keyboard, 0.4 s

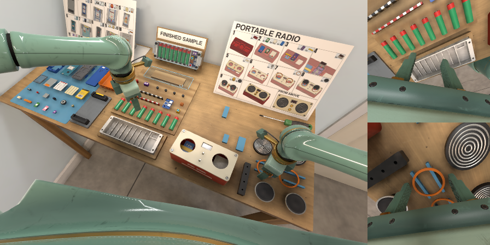R 297 618 193, 1 100 1, 64 -1 77, 76. L -178 498 395, 0 100 1, 47 1 -88, 50. Base. Camera 638, 0 85 53, 100 0 0

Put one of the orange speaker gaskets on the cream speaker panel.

R> x17
